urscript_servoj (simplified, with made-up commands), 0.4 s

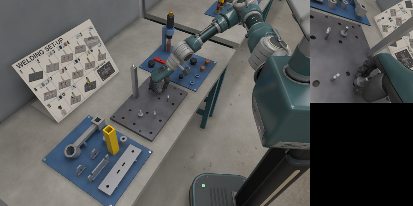R joints 101 93 -130 121 59 -31 24, 414 -324 36, 0 0 -100, 95 33 0, 16, tips 15 30 124, 24 60 126, 6 62 125, -10 42 56, -22 42 51. Torso joints 686. Base. Camera 399 471 860, 3 -65 -76, -100 -6 1
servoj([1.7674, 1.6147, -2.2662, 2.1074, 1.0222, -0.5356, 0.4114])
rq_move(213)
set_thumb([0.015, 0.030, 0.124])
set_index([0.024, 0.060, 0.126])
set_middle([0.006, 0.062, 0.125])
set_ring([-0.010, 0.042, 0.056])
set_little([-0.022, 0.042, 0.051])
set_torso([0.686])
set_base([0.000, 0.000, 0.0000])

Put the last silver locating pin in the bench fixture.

servoj([1.7548, 1.6054, -2.2758, 2.0969, 1.0009, -0.5149, 0.4284])
rq_move(253)
set_thumb([0.017, 0.050, 0.118])
set_index([0.022, 0.049, 0.122])
set_middle([0.006, 0.053, 0.121])
set_ring([-0.010, 0.043, 0.056])
set_little([-0.022, 0.041, 0.051])
